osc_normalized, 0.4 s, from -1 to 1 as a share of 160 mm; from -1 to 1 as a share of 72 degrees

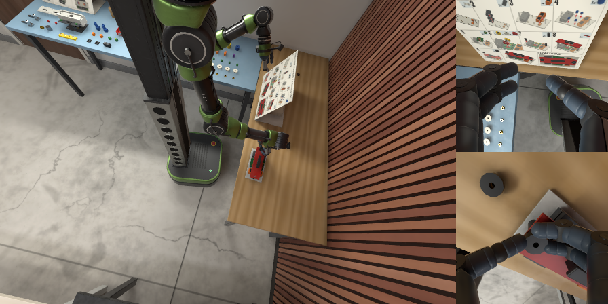R 450 -159 41, 2 -4 -100, 52 -85 5, 10, tips 0 -14 127, 12 8 129, -12 19 131. L 405 188 351, 43 16 -89, -14 -96 -24, 32, tips 0 25 146, 12 -24 147, -12 -24 147. Base. Camera 168 -654 1069, 7 40 -91, 99 7 11

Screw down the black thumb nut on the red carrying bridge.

[0.010, -0.003, 0.004, 0.009, 0.005, -0.510, 1.00, 0.000, -0.044, 0.027, 0.000, 0.015, 0.016, 0.000, 0.052, 0.026, -0.004, -0.004, 0.002, 0.000, 0.000, 0.000, 0.49, 0.000, 0.000, 0.000, 0.000, 0.000, 0.000, 0.000, 0.000, 0.000, 0.001, -0.001, -0.001]
